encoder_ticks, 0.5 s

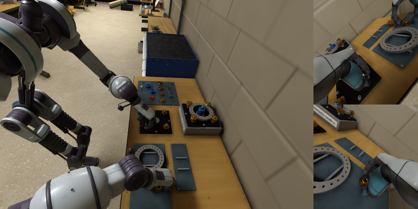R joints 32 70 -26 111 50 -49 28, 631 -443 830, -1 0 -100, 99 13 -1, 46, tips 21 25 153, 33 91 154, 9 91 154. L joints 50 16 -54 118 7 -91 42, 574 -98 833, 1 2 -100, -95 30 -1, 10, tips 21 -39 153, 33 -69 154, 9 -69 154. Torso joints 481. Base. Camera 548 -707 1554, 9 74 -66, 100 -5 8
2416,2849,1756,3308,2619,1487,2364,46,21,25,153,33,91,154,9,91,154,2613,2235,1430,3392,2128,1009,2528,10,21,-39,153,33,-69,154,9,-69,154,481,0,0,2048

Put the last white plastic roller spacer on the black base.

2416,2849,1756,3308,2619,1486,2364,42,21,29,153,33,88,154,9,88,154,2612,2236,1430,3391,2126,1013,2528,0,22,-45,152,33,-67,154,9,-66,153,481,0,0,2048
